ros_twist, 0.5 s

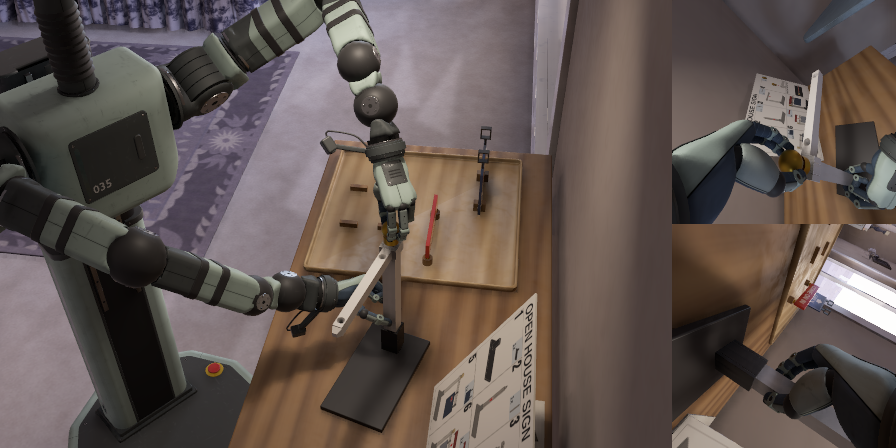R 503 279 835, 84 34 -42, -37 93 0, 19, tips 13 23 104, 20 54 106, 5 54 105, -9 36 47. L 507 277 1045, -2 0 -100, -92 38 2, 25, tips 14 -20 104, 20 -58 105, 5 -58 105, -8 -34 53. Base. Camera 1237 -424 1918, -59 48 -65, 66 75 -5

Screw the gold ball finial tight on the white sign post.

right_twist: {linear: {x: 0.001, y: -0.001, z: 0.000}, angular: {x: 0.00, y: 0.00, z: 0.00}}
right_gripper: {position: 0.004}
right_thumb: {thumb_x: 0.000, thumb_y: 0.000, thumb_z: 0.000}
right_index: {index_x: 0.000, index_y: 0.000, index_z: 0.000}
right_middle: {middle_x: 0.000, middle_y: 0.000, middle_z: 0.000}
right_ring: {ring_x: 0.000, ring_y: 0.000, ring_z: 0.000}
left_twist: {linear: {x: 0.001, y: -0.001, z: 0.000}, angular: {x: -0.02, y: -0.02, z: -2.03}}
left_gripper: {position: 0.010}
left_thumb: {thumb_x: 0.000, thumb_y: 0.000, thumb_z: 0.000}
left_index: {index_x: 0.000, index_y: 0.000, index_z: 0.000}
left_middle: {middle_x: 0.000, middle_y: 0.000, middle_z: 0.000}
left_ring: {ring_x: 0.000, ring_y: 0.000, ring_z: -0.006}
cmd_vel: {linear: {x: 0.000, y: 0.000}, angular: {z: 0.000}}
